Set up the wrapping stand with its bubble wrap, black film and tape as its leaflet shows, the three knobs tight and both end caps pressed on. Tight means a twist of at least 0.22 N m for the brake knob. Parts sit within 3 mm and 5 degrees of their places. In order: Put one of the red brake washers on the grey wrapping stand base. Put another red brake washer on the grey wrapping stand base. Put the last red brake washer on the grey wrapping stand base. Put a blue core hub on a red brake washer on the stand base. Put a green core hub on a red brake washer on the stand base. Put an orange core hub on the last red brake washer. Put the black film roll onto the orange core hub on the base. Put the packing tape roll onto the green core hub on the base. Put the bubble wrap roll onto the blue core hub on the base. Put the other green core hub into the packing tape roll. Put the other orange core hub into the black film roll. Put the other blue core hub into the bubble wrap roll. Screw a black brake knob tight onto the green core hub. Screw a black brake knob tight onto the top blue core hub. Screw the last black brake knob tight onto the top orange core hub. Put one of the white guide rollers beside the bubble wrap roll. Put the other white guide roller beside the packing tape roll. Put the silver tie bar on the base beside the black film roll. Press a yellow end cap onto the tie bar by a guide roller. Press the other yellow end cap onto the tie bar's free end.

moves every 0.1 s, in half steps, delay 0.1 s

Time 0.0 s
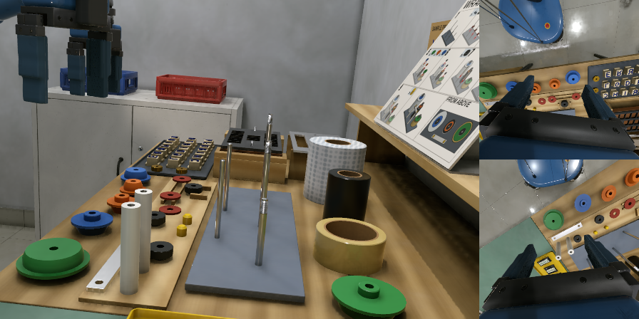C514 R448521391500600500539500592094e373488382 L430529475500600500539500592094e353490478

hold
B502503503
B508512512
B515523523
B521533533
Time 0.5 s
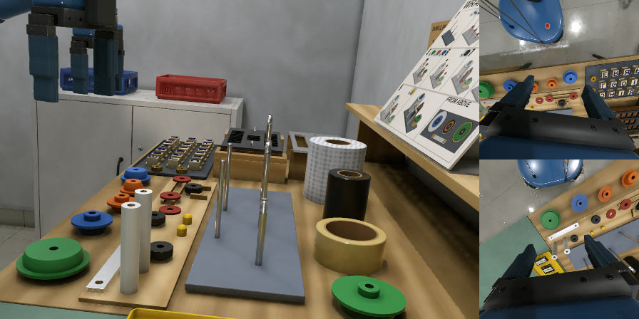C514 R453521397501600500535499594094e380488386 L432528481501600501535499594094e356490482

B526542542
B529548548
B531551550
B531551550
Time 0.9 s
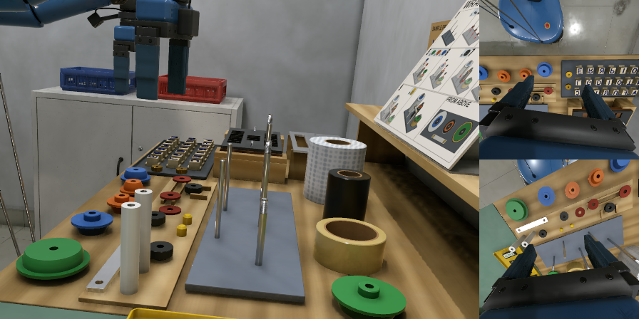C514 R478521430500600500521500598094e405488407 L446529509500600500521500598094e369490498

B529548548
B525542543
B520533534
B515523524
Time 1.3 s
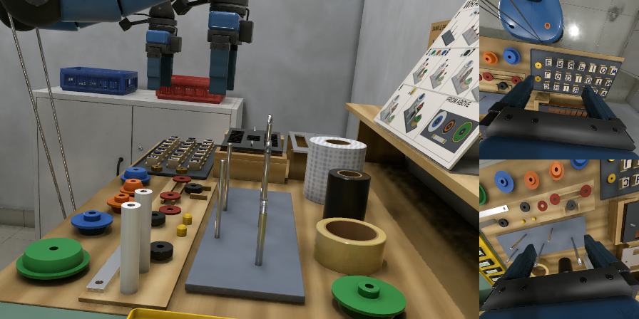C514 R495521462500600499508501600094e426488429 L453529536500600499508501600094e378490514

B509513513
hold
hold
hold
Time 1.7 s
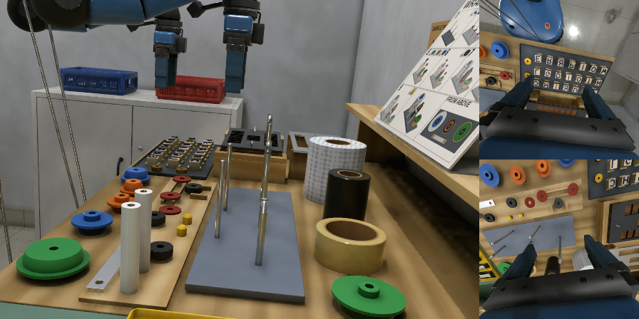C514 R498521467500600499506501600094e430488433 L454529540500600500506500600094e379490517

hold
hold
hold
R496504498500492500464 L504502495499492502464
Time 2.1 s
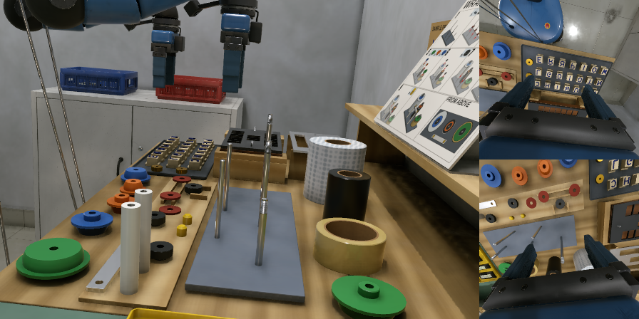C514 R497521467500600500506500600094e429488433 L453529540500600500506500600094e379490517

R490504489500482500500 L503504482497482503500
R486506481500478500500 L505504474496478505500
R483508479500478500500 L506506472496478505500
R480510481500476500500 L509510469496476505500
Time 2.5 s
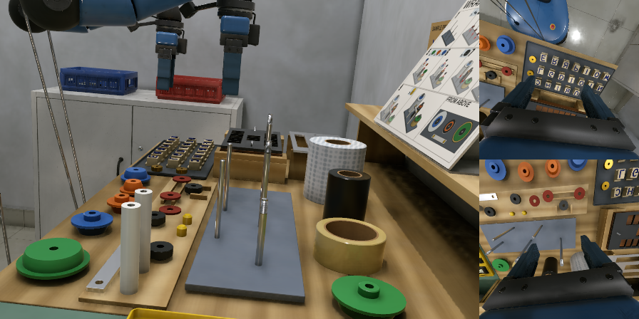C514 R495523463500600500491500600067e426489431 L455530535497600497491503600076e381491520

R478512480500472500500 L513514464495474507500
R476516479500470500500 L517514461493472506500
R475520476500470500500 L516516457493470506500
R472524473500470500500 L516516452493470506500
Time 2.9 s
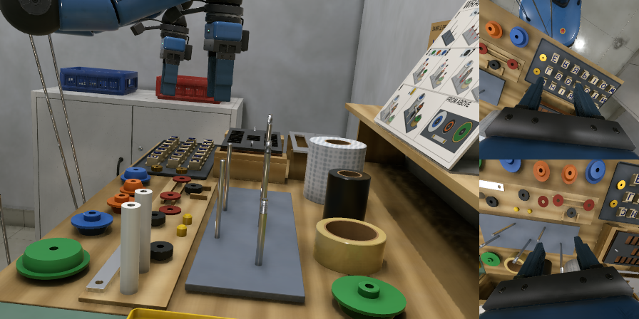C514 R489526458500600500469500595058e420491427 L458534527493599492469505595058e384492523

R471528472500470500500 L517516451493470506500
R472530475498468499500 L517518451493468506500
R474534476498466499500 L519522450493466506500
R475538476500466500500 L520524448493466506500
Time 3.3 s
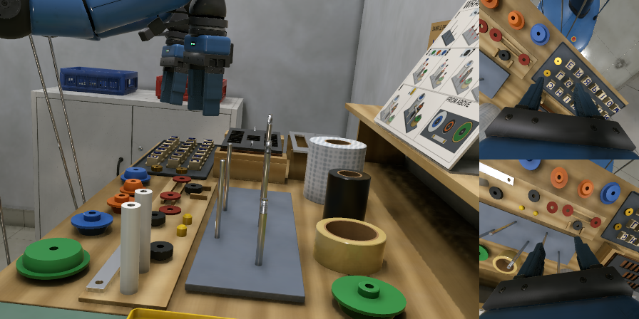C514 R483533452501600500446501584058e411493423 L462538515491599486446507584058e388493526

R476540479500466500500 L523524447493466506500
R476542479500466500500 L523526447493466506500
R478544480500466500500 L518528447492466508500
R484544482500466500500 L518528449493466506500
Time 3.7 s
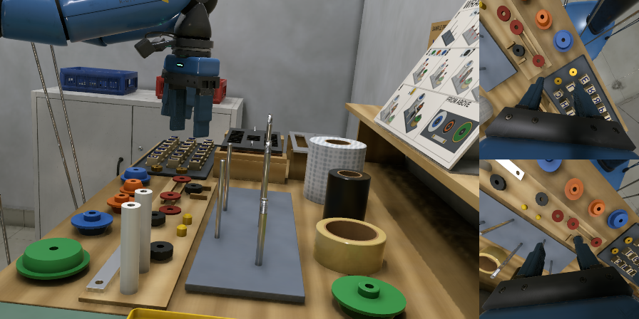C514 R478543448501600500426500567058e404494420 L467544504490597479426507567058e393493527

R485544485500468500500 L519528451493466506500
R488544488500468500500 L518530458493468506500
R489544491498468499500 L517532461493468506500
R492542494498468499500 L515534465493470506500
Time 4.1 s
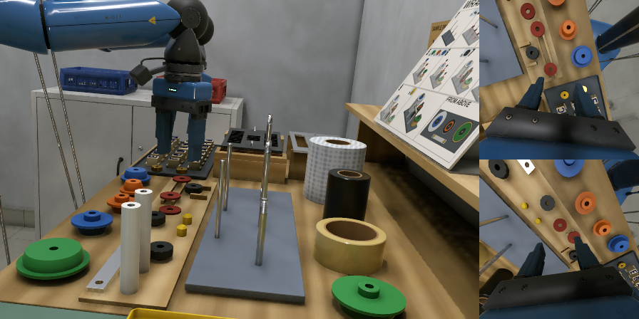C514 R475553445501600500411501546058e400494418 L471551494492596472411506545058e397494527

R492540494500470500500 L513536469493470506500
R493536495500472500500 L511536474494472504500
R497534497500474500500 L509532480494474504500
R499530497500474500500 L506528487494474504500
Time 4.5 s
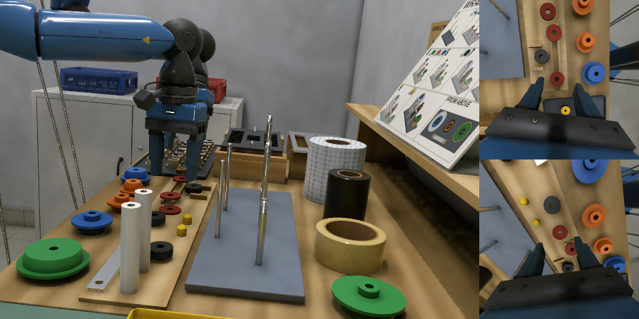C514 R474562444500600500403500525058e399494418 L473559488494594466403503525058e400494527

R498526499500476500500 L503526493496476505500
R498520499500478500500 L502524496496478505500
R498514499501482498500 L503518497497482503500
R500508500501490498500 L501508498497490501500
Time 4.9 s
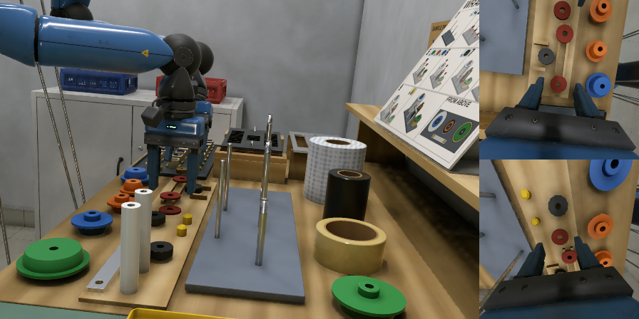C514 R474566443501600500400501508058e399494418 L474565486497593463400500508058e400494527

R498502499500496500500 L500502500500496500500
hold
R500500500
hold
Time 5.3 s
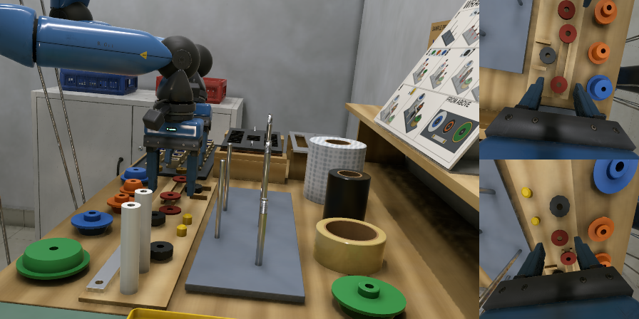C514 R474567443501600500400501506058e399494418 L474565486498593463400500506058e399494527

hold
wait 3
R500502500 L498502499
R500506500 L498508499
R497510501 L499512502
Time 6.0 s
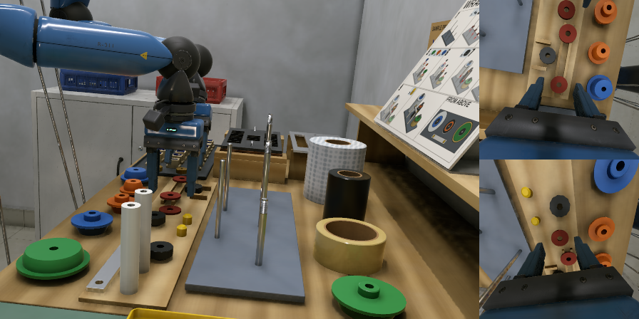C514 R474567443501600500400501506058e399494418 L474565486498593463400500506058e399494527

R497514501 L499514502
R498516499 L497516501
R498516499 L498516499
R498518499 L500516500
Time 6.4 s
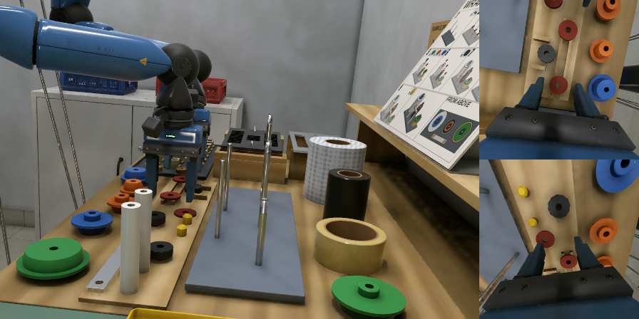C514 R473571443501600500400501506058e400494418 L473569487498593463400500506058e400494527

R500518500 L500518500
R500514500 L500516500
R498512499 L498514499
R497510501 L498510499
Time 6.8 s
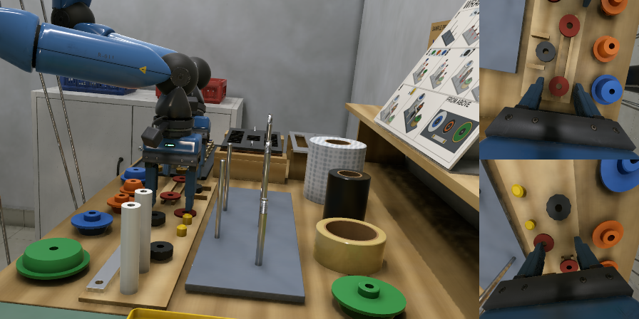C514 R473574443501600500400501506058e400494418 L473573487498593463400500506058e401494527

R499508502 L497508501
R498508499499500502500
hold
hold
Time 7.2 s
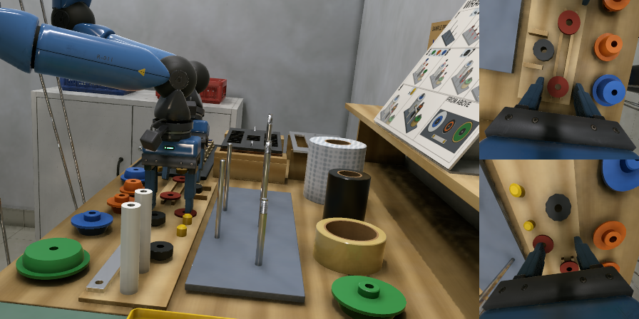C514 R473575443501600500400501506058e401494418 L473574487498593463400500506058e401494527

R498502499
R501498498
R505492498
R512488497500500500496
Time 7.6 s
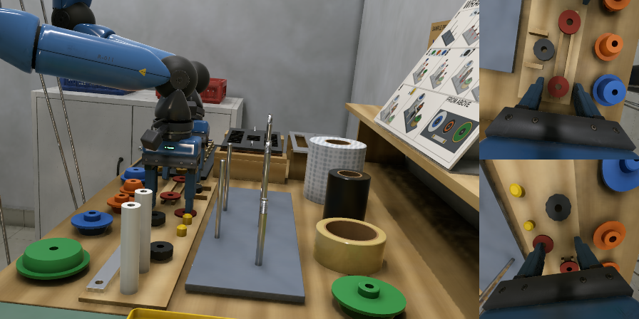C514 R474575443500600500400501506058e401494419 L473574487498593463400500506058e401494527

R517488496
R518490495 L500500500
R519494495499500502506
R519498495
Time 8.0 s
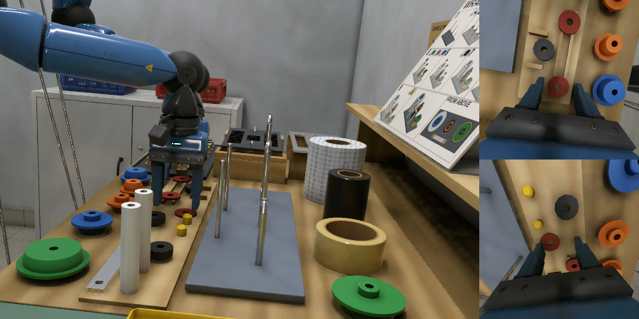C514 R477572442501600500400501506054e404494419 L473574487498593463400500506058e401494527

R517500496
R511500496
R505498498
hold
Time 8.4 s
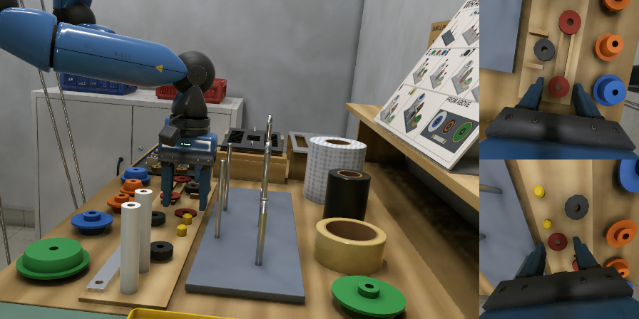C514 R480572441500600500400500506054e406494420 L473574487498593463400500506058e401494527

hold
hold
hold
R500504500 L500500500500500500489
R500506500
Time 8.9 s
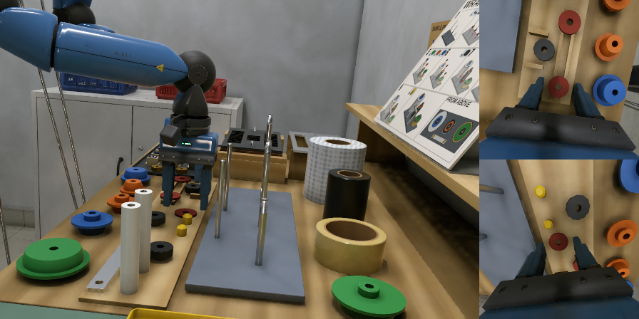C514 R481572441500600499400500506054e406494420 L473574487498593463400500506058e401494527

R500508500503500499500
R498508499
R498510499
R501510498
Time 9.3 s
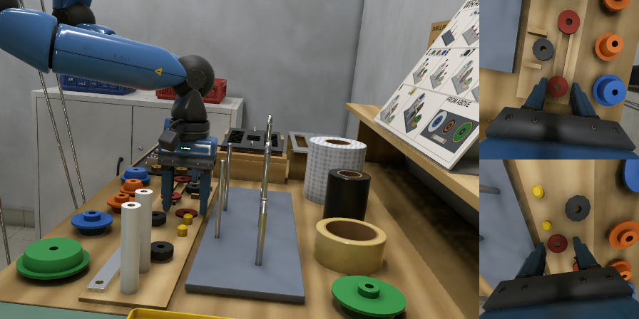C514 R480574441500600501400500506054e406494420 L473574487498593463400500506047e401494527

R501508498
R500506500
hold
R500502500
hold
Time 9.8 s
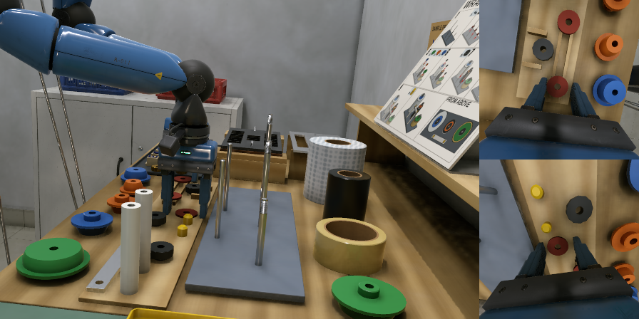C514 R481576441500600500400500506054e407494420 L473574487498593463400500506047e401494527

hold
R500502500500502500460 L500500500500500500460
R500502500500502500460 L500500500500500500460
R500502500500500500460 L500500500500500500460
R500502500500500500460
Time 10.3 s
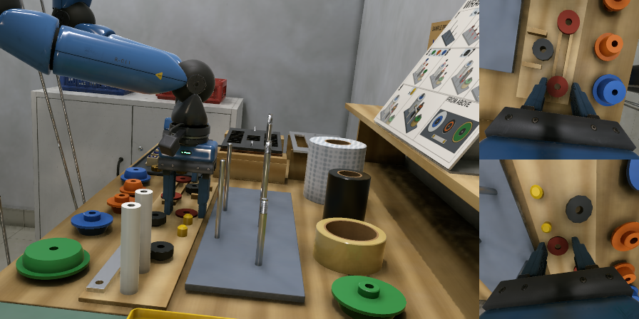C514 R481576441500600500400500507039e407494420 L473574487498593463400500506039e401494527

R500502500501500498490 L501500498500500500461
R500502500501500498490
R500502500500500500490
hold
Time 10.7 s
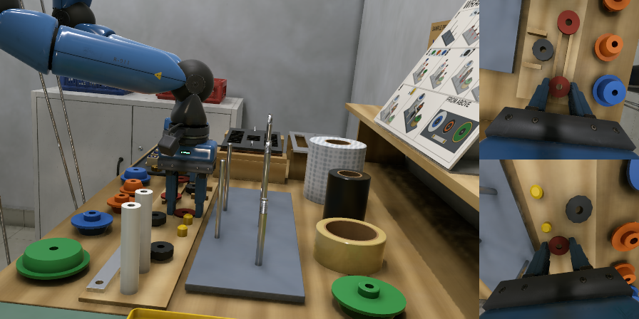C514 R481576441501600500400501507039e407494420 L473574486498593463400500506039e401494527

hold
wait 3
R500490500 L500490500
R501478498 L500478500
R501468498 L500470500
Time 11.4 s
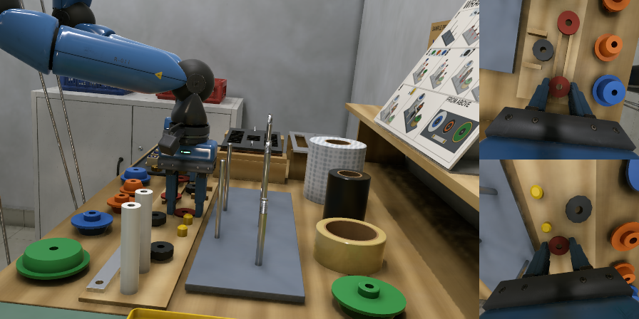C514 R481573441501600500400501507039e406494420 L473572486498593463400500506039e400494527

R501462498 L500464500
R500456496 L501460498
R499450491 L503454497
R499444487 L506448496
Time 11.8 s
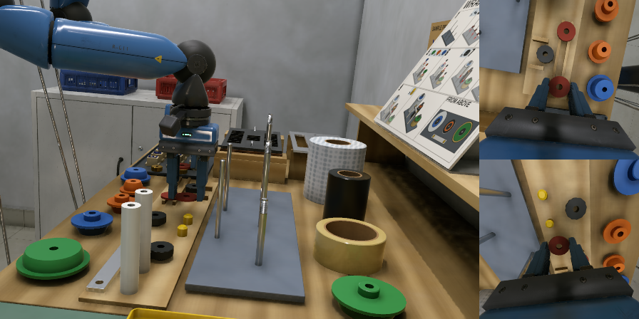C514 R481565440501600500400501507039e404494419 L473564486498593463400500506039e398494527

R501440483 L506442496
R503438477 L509440495
R506438472 L514440493
R507438464 L520438489
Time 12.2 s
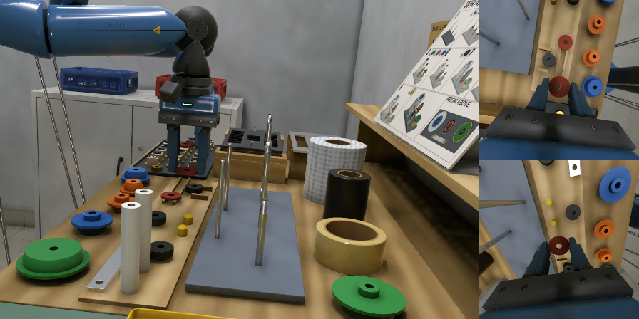C514 R481551436501600501400501507039e403494419 L475551485498593463400500506039e400494527

R511440455 L526434485
R519448445 L529436482
R528458440 L534440477
R538470438 L540444474
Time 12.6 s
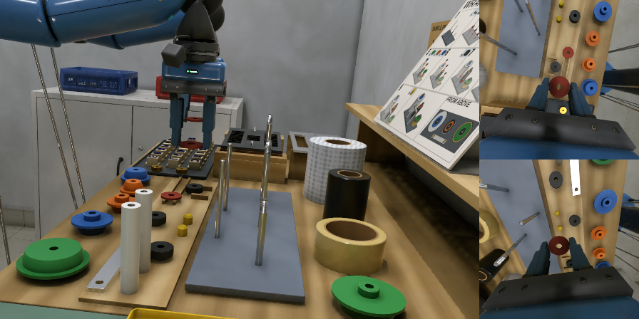C514 R484539425501600501400501507039e407494418 L481537482498593463400500506039e408494525

R546478439 L544448473
R548488440500498500500 L551458472
R549494441 L554468471
R549500443 L555480469
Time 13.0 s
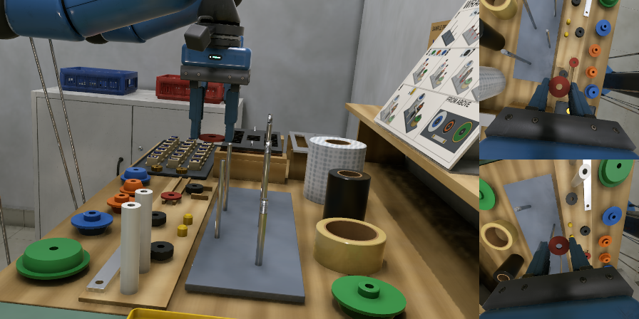C514 R494535411500600501400500506039e418492416 L492526476498593463400500506039e421493520

R547506446 L553492468
R545514452 L550502469498500499500
R540518458 L548506470
R534524467 L545508476
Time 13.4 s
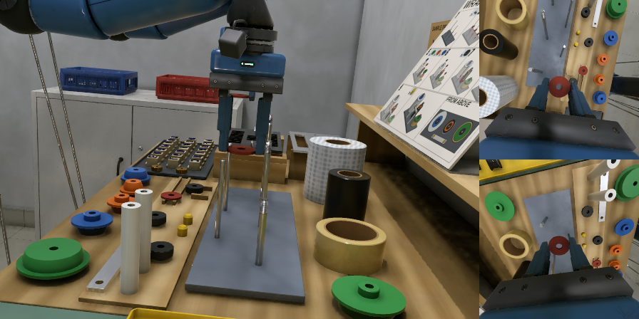C514 R505537400500600501400500506039e428489413 L503525469497593462400500506039e433490516

R529530473 L543510481
R521534481 L539510486
R514532487 L533510488
R510528491 L525510493
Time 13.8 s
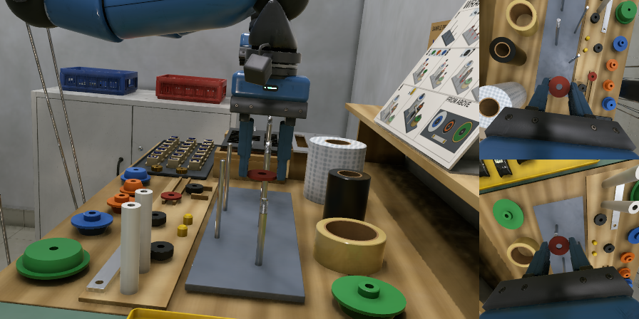C514 R511544394500600501400500506039e433487411 L513528465497593462400500507039e441487513

R507522494 L519508495
R503510497
L502500501
hold
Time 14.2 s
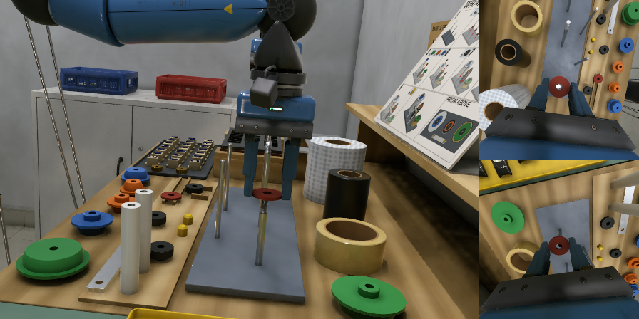C514 R512548393501600501400501506039e434487410 L516529464498593462400500506039e443486512

L500500500
hold
hold
hold
hold
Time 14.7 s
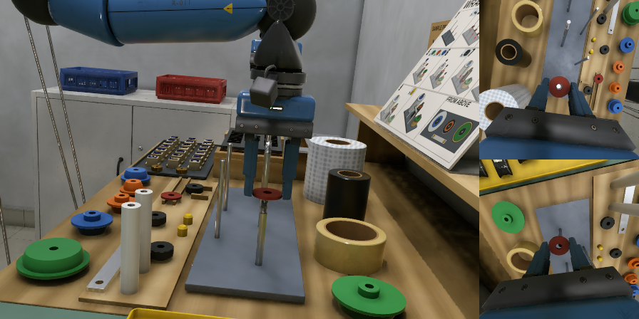C514 R512548393501600501400501506039e434487410 L516529464498593462400500506039e443486512

hold
L498498499
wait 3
R499500502
R496502505 L499500502
R496502505 L501502503
R497502503
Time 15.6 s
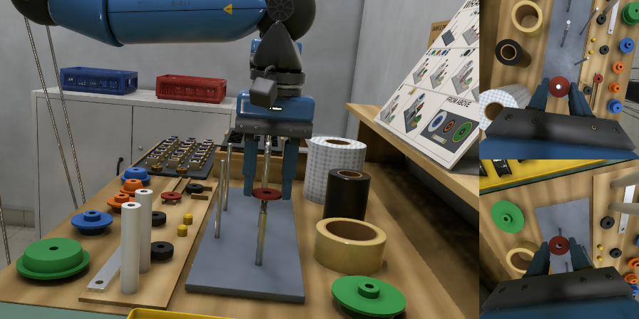C514 R512548394501600501400501506039e433487411 L516530464498593462400500506039e443486512

R499502502 L502502501
R500506500 L500504500
R500508500 L500506500
R498506499 L498508499
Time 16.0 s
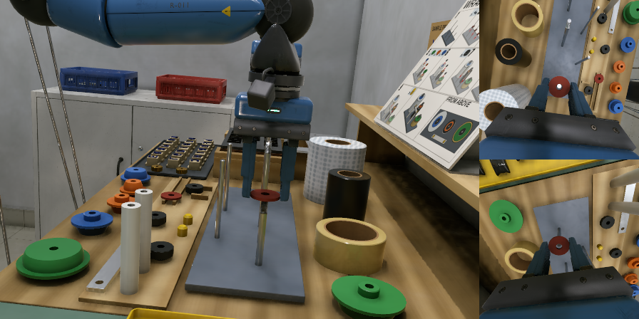C514 R511550394501600501400501506039e433487411 L516530464498593462400500506039e443486512

R498506499 L500508500
R500508500 L500508500
R500508500 L500506500
R500506500 L500506500
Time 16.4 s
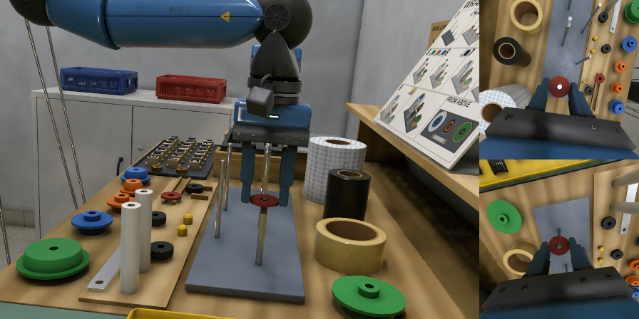C514 R511552394501600501400501506039e433487411 L516533464498593462400500506039e443486512

R500504500 L500506500
R500502500
hold
hold
